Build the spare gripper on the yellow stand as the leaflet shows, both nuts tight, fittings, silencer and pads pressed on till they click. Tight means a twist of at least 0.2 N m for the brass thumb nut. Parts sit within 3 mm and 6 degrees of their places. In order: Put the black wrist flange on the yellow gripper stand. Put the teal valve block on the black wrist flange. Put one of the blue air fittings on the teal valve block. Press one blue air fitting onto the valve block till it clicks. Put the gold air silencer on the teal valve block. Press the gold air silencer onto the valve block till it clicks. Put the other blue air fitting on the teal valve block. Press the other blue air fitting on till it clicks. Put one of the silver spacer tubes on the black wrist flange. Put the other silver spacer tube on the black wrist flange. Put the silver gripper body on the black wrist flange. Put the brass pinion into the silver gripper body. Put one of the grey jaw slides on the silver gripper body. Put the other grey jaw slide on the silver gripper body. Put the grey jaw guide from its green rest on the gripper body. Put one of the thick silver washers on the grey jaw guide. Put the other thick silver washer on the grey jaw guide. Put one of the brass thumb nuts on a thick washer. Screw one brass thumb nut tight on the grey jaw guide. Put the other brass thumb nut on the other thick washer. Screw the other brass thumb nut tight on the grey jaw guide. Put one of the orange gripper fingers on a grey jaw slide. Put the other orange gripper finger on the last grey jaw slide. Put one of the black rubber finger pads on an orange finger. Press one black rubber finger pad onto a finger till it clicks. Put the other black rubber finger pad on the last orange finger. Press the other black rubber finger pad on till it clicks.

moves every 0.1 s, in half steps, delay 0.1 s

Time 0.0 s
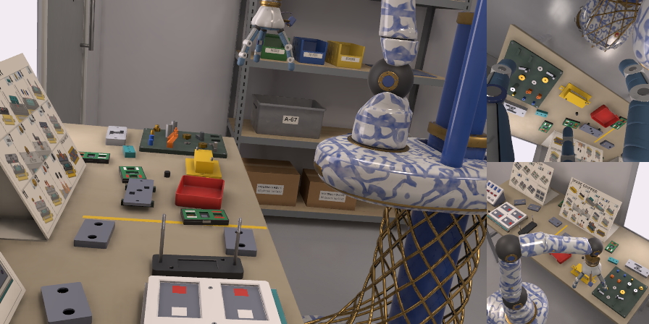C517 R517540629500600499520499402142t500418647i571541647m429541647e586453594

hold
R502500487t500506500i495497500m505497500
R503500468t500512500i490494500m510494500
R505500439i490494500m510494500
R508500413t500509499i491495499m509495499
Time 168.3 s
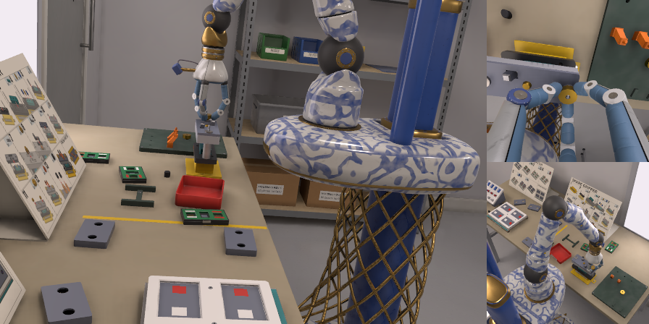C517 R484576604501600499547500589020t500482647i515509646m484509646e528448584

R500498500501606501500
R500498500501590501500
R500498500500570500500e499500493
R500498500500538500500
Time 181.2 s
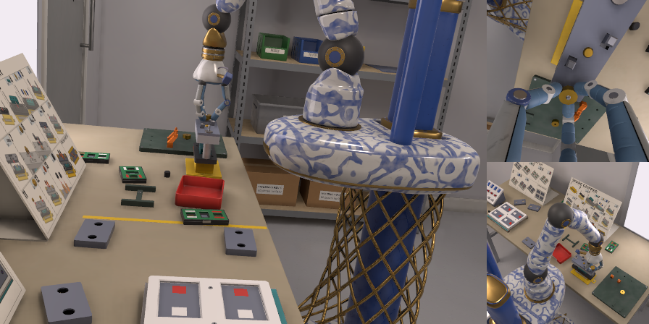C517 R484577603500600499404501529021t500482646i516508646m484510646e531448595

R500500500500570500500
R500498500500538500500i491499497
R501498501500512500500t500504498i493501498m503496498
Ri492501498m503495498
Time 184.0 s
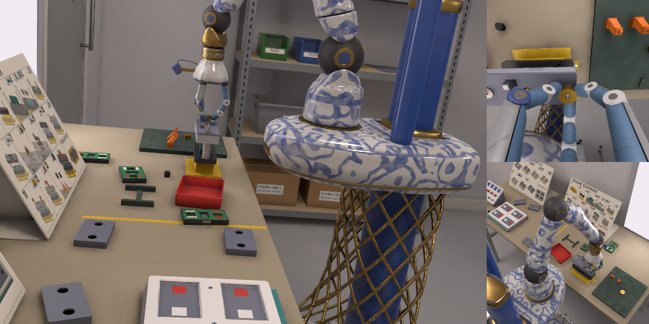C517 R484577604501600499550500586020t500482647i514510646m486511646e528448587

R499500499500530500500
Rt501509496i488496494m507493496
Rt501508496i487496494m508497497
hold
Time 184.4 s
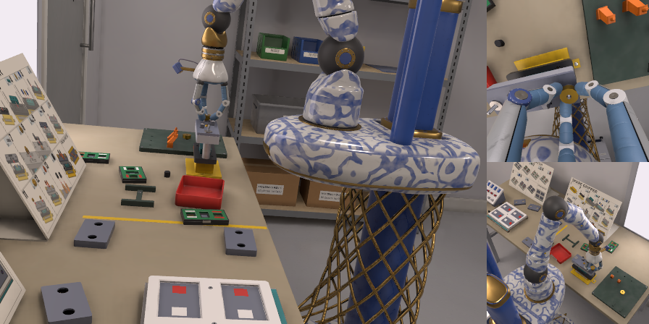C517 R484577603501600499561500579020t500483646i516510647m484507646e528448586

Rt501506497i490497496m506498498
Rt500502499i496499499m502499499
Rt500499500i501500500m499499500
Rt500499500i501501500m499500500
Rt500498500i501501500m498500500
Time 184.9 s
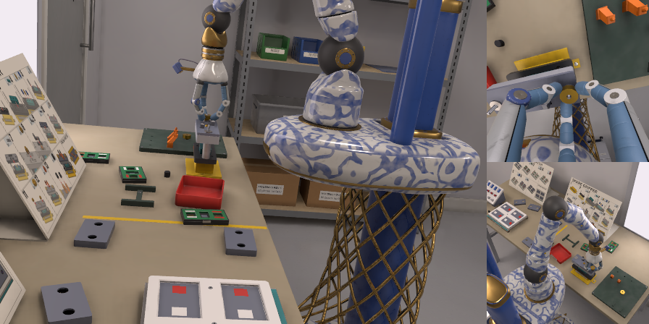C517 R484577603501600499561500579024t500481647i518511647m482507646e528448586

Rt500498500i502502500m498501500
Rt500495500i504502500m496503500
Rt500495500m496504500
Rm498504501
hold
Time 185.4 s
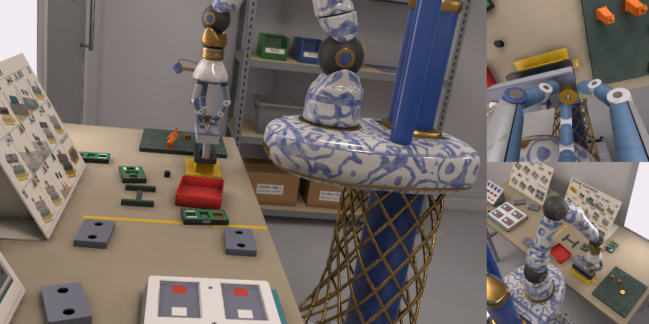C517 R484577604501600499561500579032t500476647i521513647m479510646e528448586

R500496500
R503482500
R501466501501496501500t500499500m500501500
R496460514500474500500
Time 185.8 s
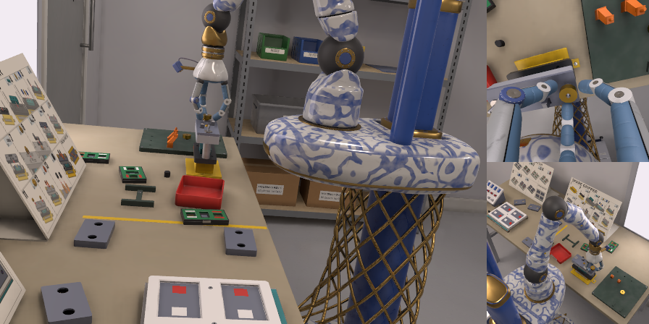C517 R484574604500600499561500579034t500475647i521513647m478512647e532447586

R490462528500448500500
R485478537500430500500
R486494542501420499500
R486500545501414499500
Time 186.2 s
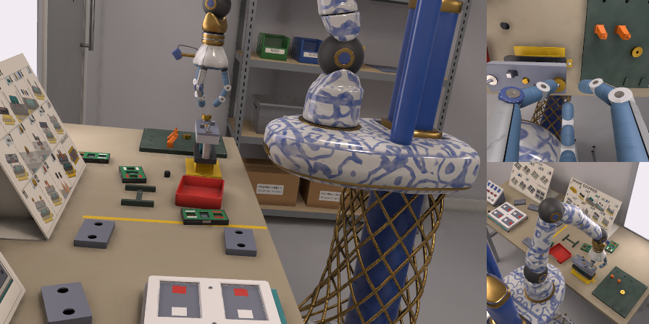C517 R482568610500600499522501597035t500474647i521513647m478512647e533446589

R485500546500412500500
R483500544500414500500
R485500543500414500500
R486502545500414500500
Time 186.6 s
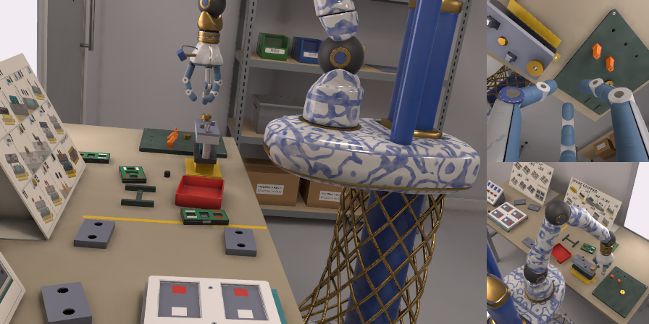C517 R478568620501600499457501590035t500474647i522513647m478513647e529448595

R484508549500416500500
R480524558499420501500e476522551
R476544567500428503500e465532563
R476562567501452501500
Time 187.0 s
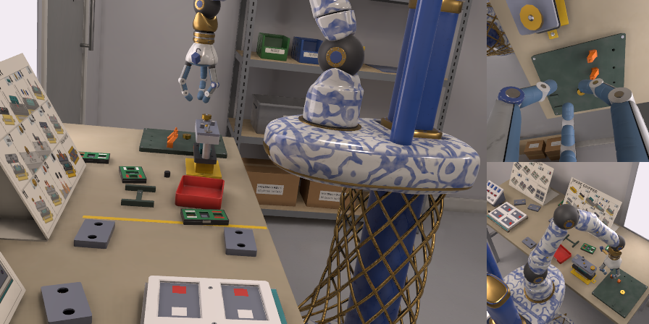C517 R473573634500600498409501542035t500474647i522513647m478513647e523453606

R480574561501476501500
R480580558501490501500
R481578554
R485560540
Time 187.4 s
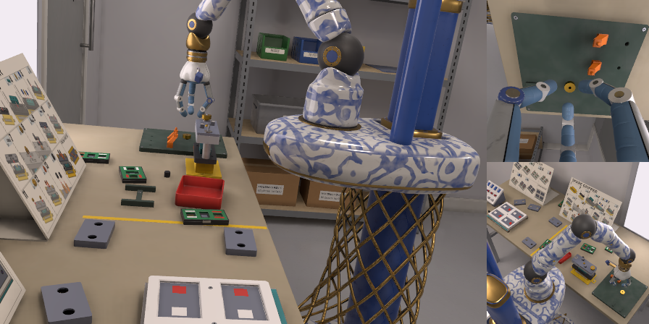C517 R469588645501600498405501531035t500474647i522513647m478513647e513466618

R491538526
R498518513
R500506503
hold
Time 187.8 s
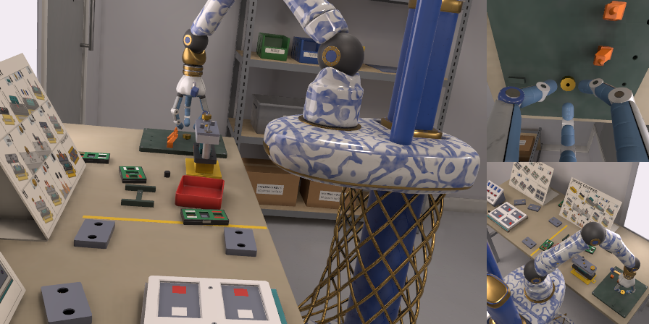C517 R468596650500600499405501531035t500474647i522513647m478513647e510470621

hold
R500512500
R500526500
R499532501
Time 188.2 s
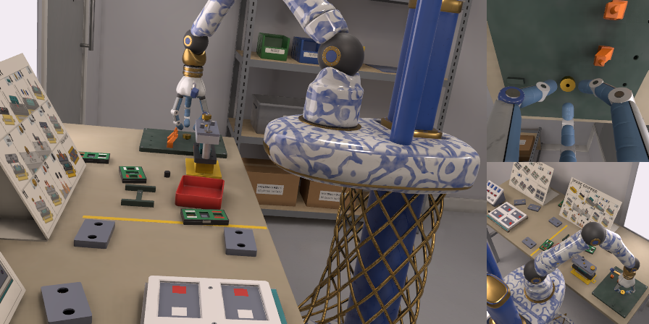C517 R468599650500600499405500532035t500474647i522513647m478513647e509471622

R500530500t500503500i497498500m503498500
R500520500t500505500i495497500m505497500
R500512500t500505500
Rt500505500i495497500m505497500
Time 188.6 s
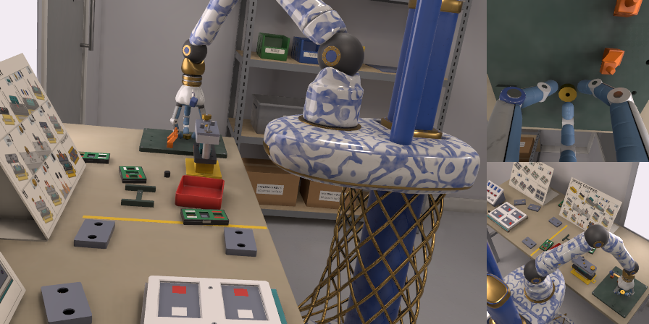C517 R467603650500600499405500532028t500478647i519511647m481511647e507475623

Rt500505500i495497500m505497500
Rt500505500i495497500m505497500
Rt500502499i496497498m504498498
R501498499t500505497i492495495m508495495
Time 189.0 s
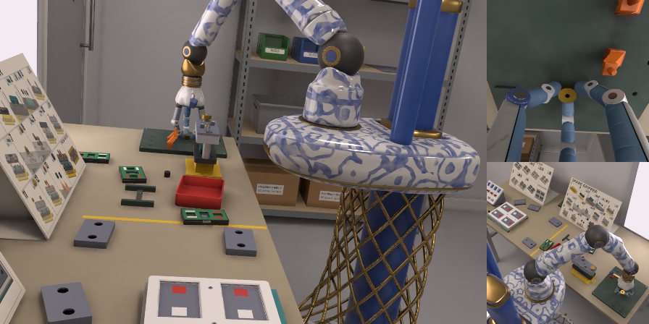C517 R467603650500600499405500532022t500481647i516510648m484509648e507474623

R501484499t500508495i488493492m512493492
R500462500t500509495
R500434500t500509496m510494495
R500410500i490494495
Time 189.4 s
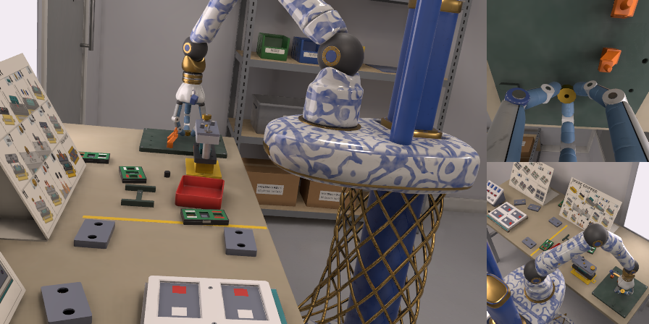C517 R467595650500600499405500532020t500481646i515509646m485509646e510469621

R501398499501496499500
R503398492500490497500
R505408479499470499500
R509422465499446499500
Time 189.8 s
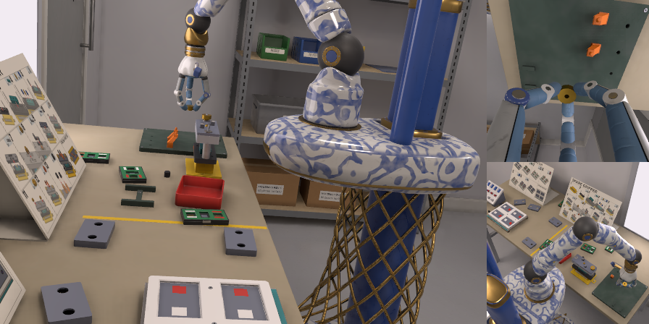C517 R468573648500600500402500520020t500481646i515509646m485509646e520458614

R514450453499428499500
R515478444499418499500
R513492443500414500500
R513498443500414500500
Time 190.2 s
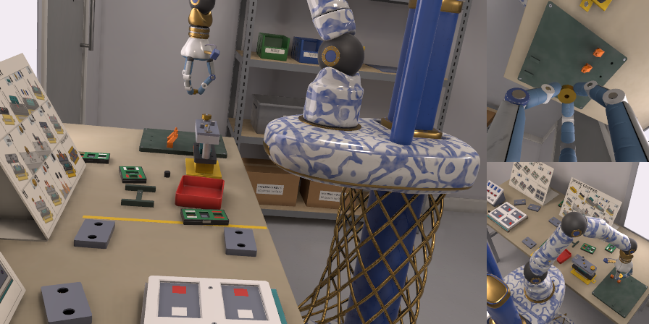C517 R471567638500600500405500469020t500481646i515509646m485509646e528452609

R515500444499414499500
R515500444499412499500
R513500443499414499500
R515500441500416500500
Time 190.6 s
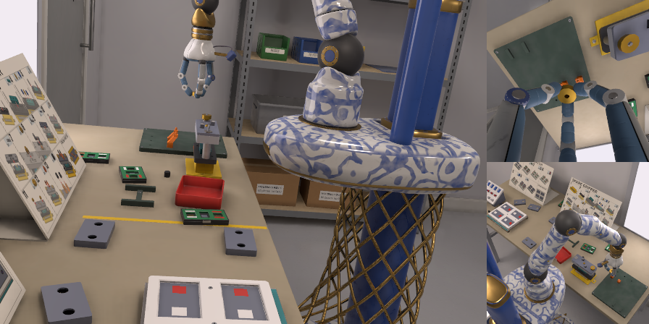C517 R474567625500600500445500417020t500481646i515509646m485509646e532449606

R515500441500414500500
R516500443499414499500
R515500444499416499500
R515500444500414500500m510493495
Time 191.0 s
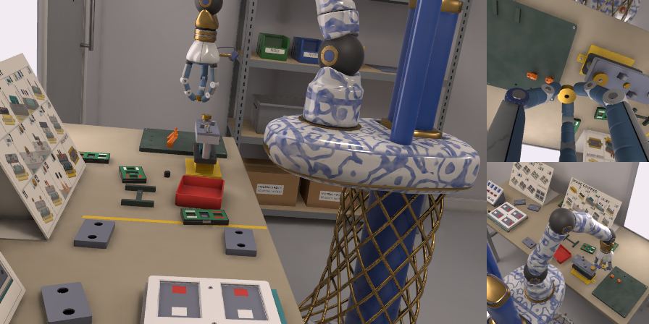C517 R478567611500600500516500401020t500481646i515509646m485509646e536447603

R513498443500414500500
R513498443499414499500e510496496
R515500444499414499500e510498499
R516500443499414499500
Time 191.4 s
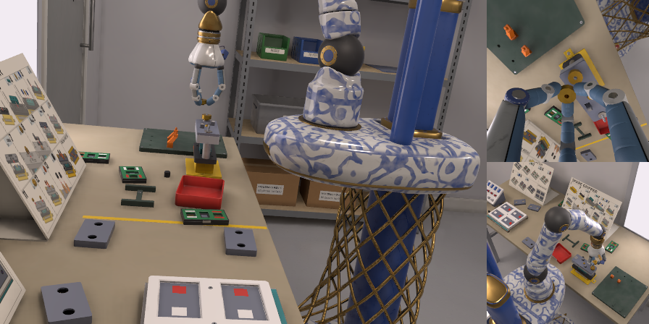C517 R481566600500600500568500427020t500481646i515509646m485508646e538446601

R516502437500416500500
R517504432500418500500
R518508425499430499500
R522512419497444500500
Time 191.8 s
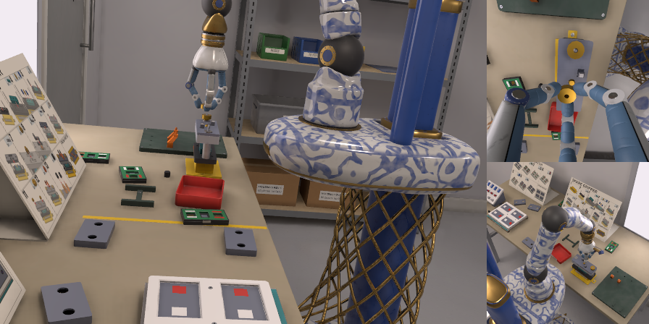C517 R485567585500600501598500482020t500481646i515509646m485508646e539445598

R517512434497468500500
R511508455499488499500
R504504478
hold
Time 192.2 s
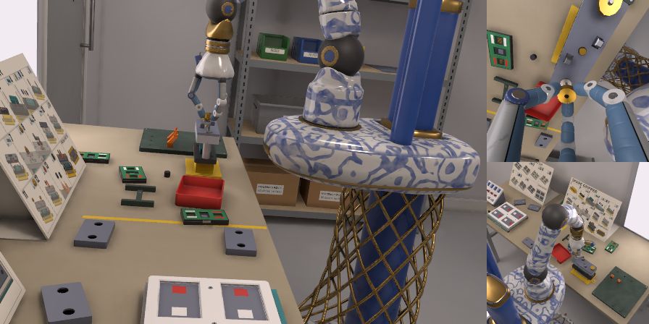C517 R488569573501600500600499503020t500481646i515509646m485508646e536446596

hold
R499500501499500501500
hold
hold
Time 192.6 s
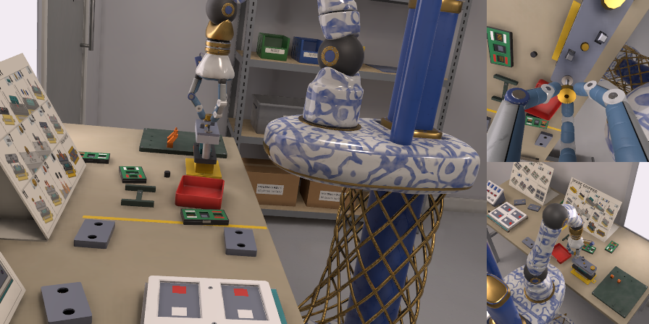C517 R488570573500600500600500503020t500481646i515509646m485508646e536446596

R501506501t500509496i491493496m509492495
R501510501501500501500
R500512500
R501510499
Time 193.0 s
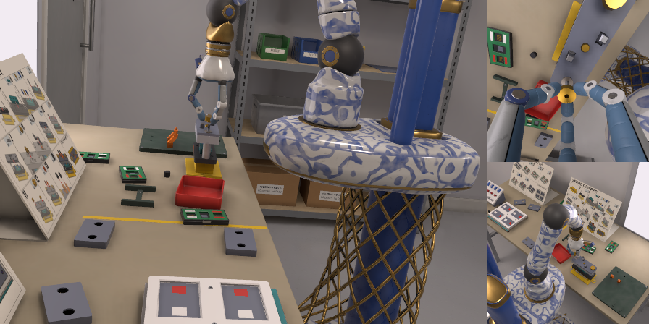C517 R488571573500600500600500503020t500481646i515508647m485508646e535446597

R501508501
R501506501
R500506500
R500508500
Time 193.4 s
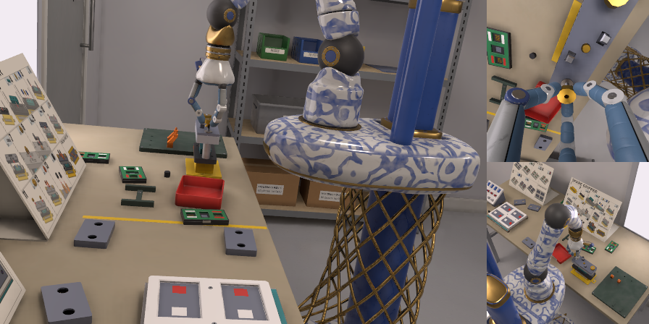C517 R488573573500600500600500503020t500481646i515508647m485508646e534447597

hold
hold
R499500501
R499494501
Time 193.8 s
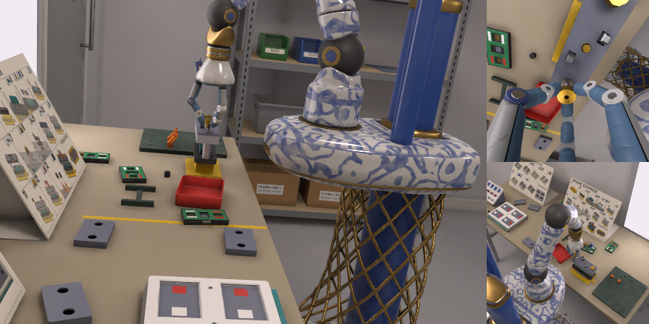C517 R488572573500600500600500503020t500481646i515508647m484508646e534447597

R500490500
R500486500
R501490501
hold
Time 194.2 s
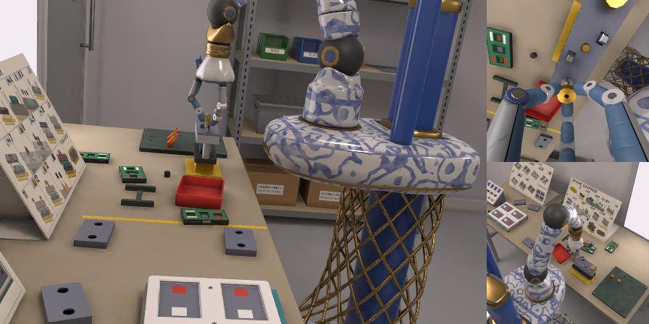C517 R488570573500600500600500503020t500481646i515508647m485508646e536446596

hold
hold
R499506499501500499500
R499510499504500499500
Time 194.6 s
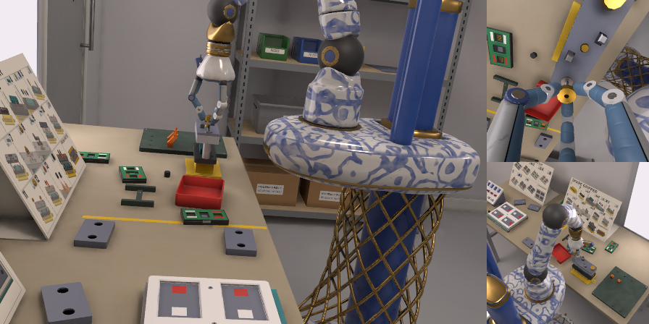C517 R488571573500600501600500503020t500481646i515508647m485508646e535446596

R500512500
R500510500
R500508500
hold
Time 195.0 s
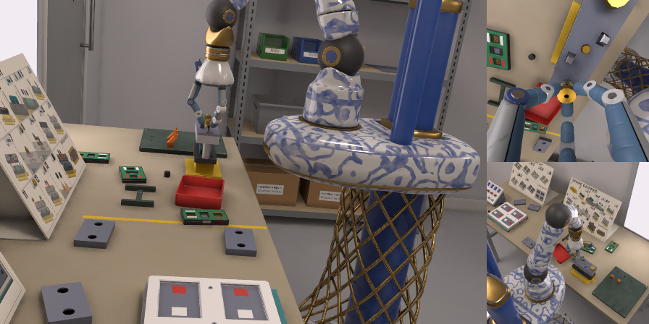C517 R488573573500600502600500503020t500481646i515508647m485508646e533447597

hold
R500500500
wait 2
R503506500
R503510500i491492495m510494495
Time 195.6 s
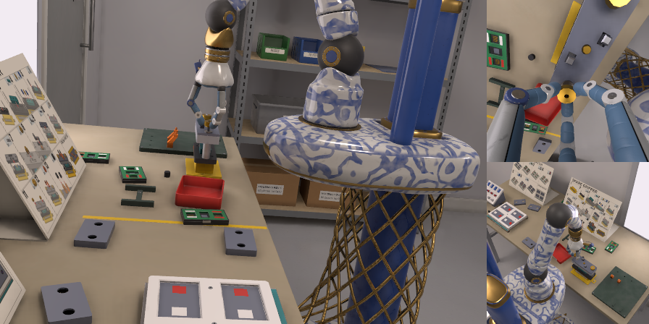C517 R488574573500600502600500503020t500481646i515508647m485508646e532447597

R500510500
R500506500500504500500
R500502500500528500500
R499502499500556500500i491494495m508493496
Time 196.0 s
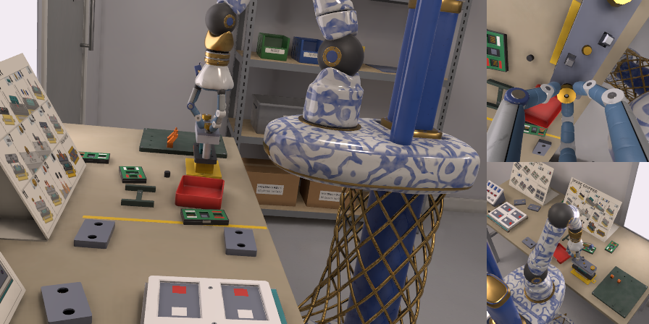C517 R488575573501600502600500493020t500481646i516507647m485508646e531448596

R499502499500582500500
R499502499500602500500
R499502499500610500500
R499500499500610500500
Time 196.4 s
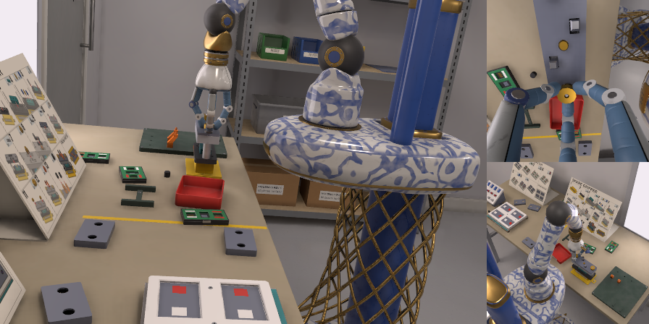C517 R488576572502600502578500437020t500481646i516507647m486508646e531447592

R500500500500610500500
R499502501500612500500
R499502501500610500500t500510496i490495495m507492495
R499502501500610500500
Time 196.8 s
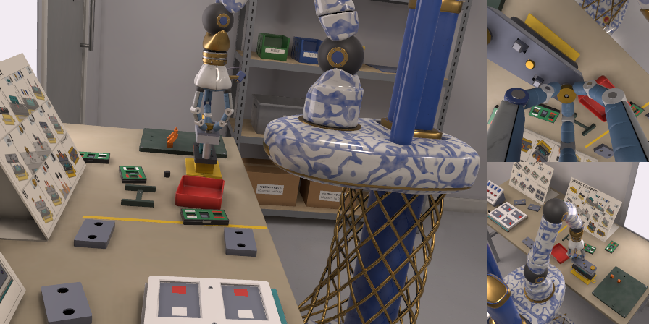C517 R488576572503600500504500400020t500481646i516507647m485508646e531447588

R499502501500610500500
R499500501500608500500
R499500501500610500500
R500502503500610500500
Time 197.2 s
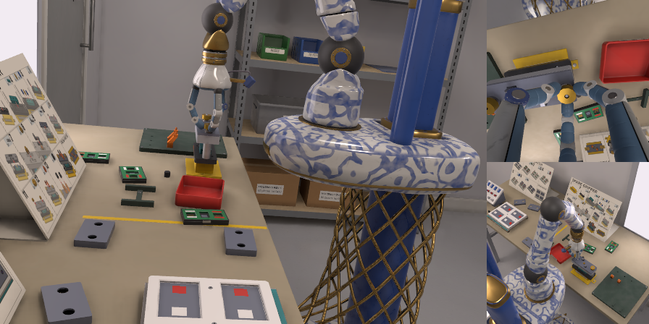C517 R487576573502600499428501431020t500481646i515508646m485508646e532447585

R500502503500610500500
R501500501500608500500
R501500501500610500500
R501502501500610500500
